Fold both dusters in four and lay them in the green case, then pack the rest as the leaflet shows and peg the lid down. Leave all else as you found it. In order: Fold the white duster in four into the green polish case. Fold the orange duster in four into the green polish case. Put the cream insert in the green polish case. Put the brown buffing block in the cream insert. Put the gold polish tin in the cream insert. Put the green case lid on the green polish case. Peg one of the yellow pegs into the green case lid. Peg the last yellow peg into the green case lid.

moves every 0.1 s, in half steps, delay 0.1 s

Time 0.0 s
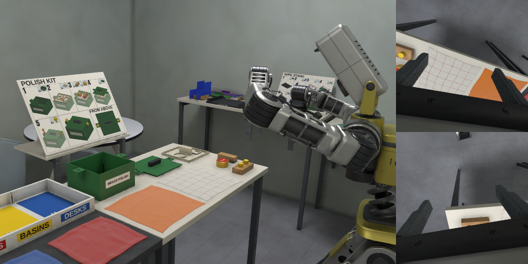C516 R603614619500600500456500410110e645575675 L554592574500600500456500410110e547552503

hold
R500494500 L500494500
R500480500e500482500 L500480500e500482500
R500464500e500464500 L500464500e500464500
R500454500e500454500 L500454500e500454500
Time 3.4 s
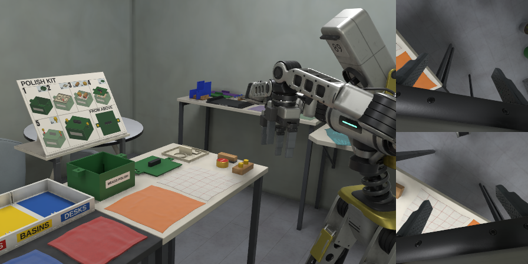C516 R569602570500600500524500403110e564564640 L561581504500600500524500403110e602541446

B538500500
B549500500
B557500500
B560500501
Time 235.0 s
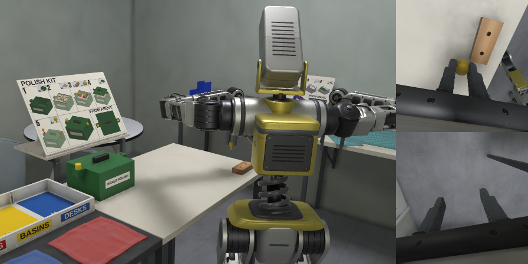C516 R637613606500600500408500539060e696563564 L540622642500600500583500444021e476577611

L422480484
L418482480
L417482478
L413484479
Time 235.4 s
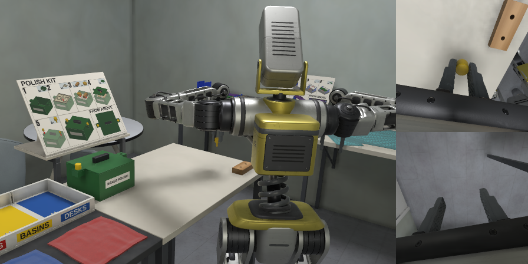C516 R637613606500600500408500539060e696563564 L524617639500600500583500444021e463575602

L411484479
L411486475e449484433
L413488473
L413488473
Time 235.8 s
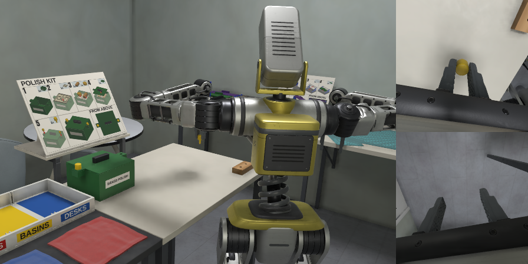C516 R637613606500600500408500539060e696563564 L505614634500600500583500444021e451573588

L415488470
L416490466
L418492462
L420490462
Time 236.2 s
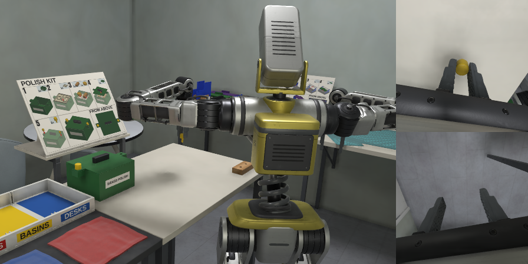C516 R637613606500600500408500539060e696563564 L487612628500600500583500444021e442570573

L420490462
L420490462
L422492464
L424494463
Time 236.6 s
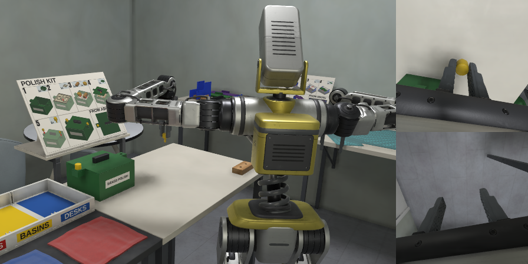C516 R637613606500600500408500539060e696563564 L469610620500600500583500444021e438568556

L428496463
L432496465
L434498466
L437500470
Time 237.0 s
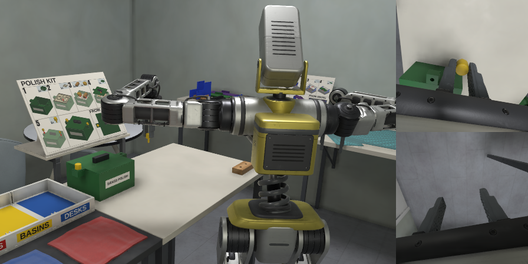C516 R637613606500600500408500539060e696563564 L454608612500600500583500444021e437566543

L441504474
L447510475
L451514477
L454516479
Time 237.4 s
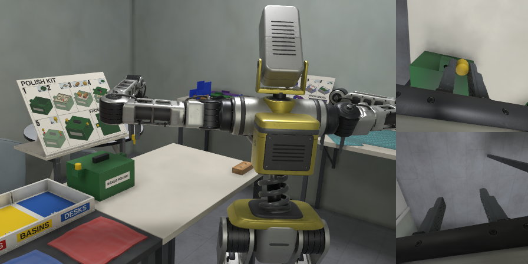C516 R637613606500600500408500539060e696563564 L440610606500600500583500444021e438563534

L458516482e502504484
L464516484
L471514487
L483510492
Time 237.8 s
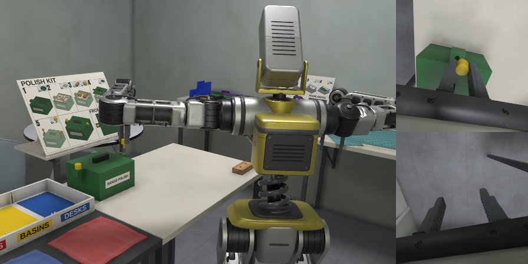C516 R637613606500600500408500539060e696563564 L432613603500600500583500444021e439564531

L494504497
hold
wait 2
L500502502
L502506504500498500500
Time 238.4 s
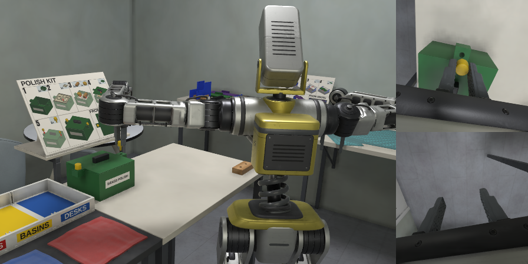C516 R637613606500600500408500539060e696563564 L429614602500600500583500444021e439564530

L503508506
L500510504
L498510502
L500510500
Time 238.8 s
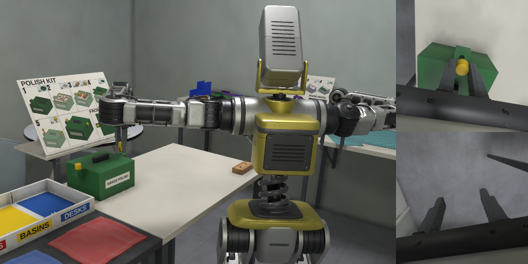C516 R637613606500600500408500539060e696563564 L430616603500600500583500444021e439564531

L502508500
L502508500
L500506500
L498506500
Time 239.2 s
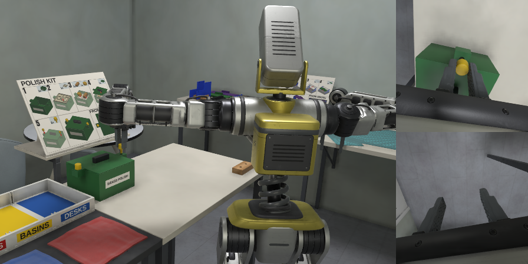C516 R637613606500600500408500539060e696563564 L430618603500600500583500444021e439564531

L498508500
L498508500
L500508502
L500508502
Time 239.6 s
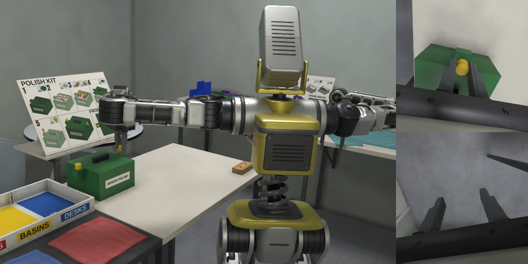C516 R637613606500600500408500539060e696563564 L429619603500600500583500444021e439563531

L500510502
L500510502
L498512502
L498512502
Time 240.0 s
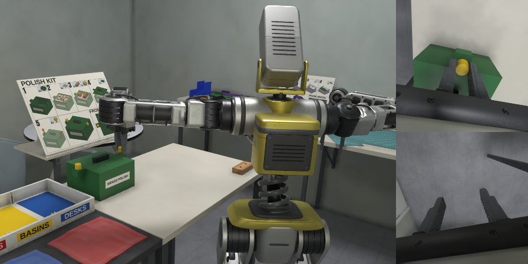C516 R637613606500600500408500539060e696563564 L429621603500600500583500445021e439563531

L500510502
L500500500500500500500
hold
L500500502
